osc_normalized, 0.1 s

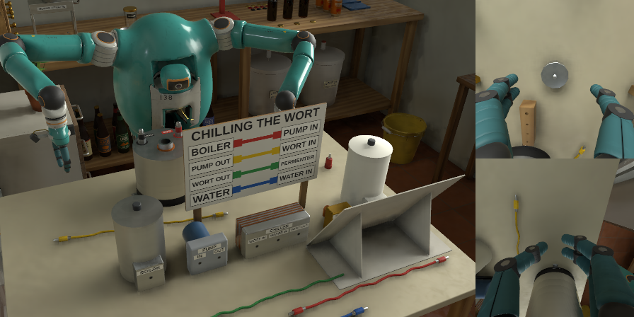R 391 -454 973, 0 0 -100, -100 -9 0, 21, tips 0 -20 146, 12 19 147, -12 18 146. L 459 289 860, 0 0 -100, 100 6 0, 114, tips 0 66 146, 12 -65 147, -12 -65 147. Base. Camera 1815 -509 1877, -76 35 -55, 40 91 2

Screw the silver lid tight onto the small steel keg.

[0.000, 0.000, 0.000, 0.000, 0.000, 0.000, 0.66, 0.000, 0.000, 0.000, 0.000, 0.000, 0.000, 0.000, 0.000, 0.000, -0.002, 0.004, -0.022, 0.000, 0.001, 0.032, -0.58, 0.000, -0.014, -0.003, 0.000, 0.028, -0.002, 0.000, 0.026, -0.003, 0.000, 0.000, 0.000]
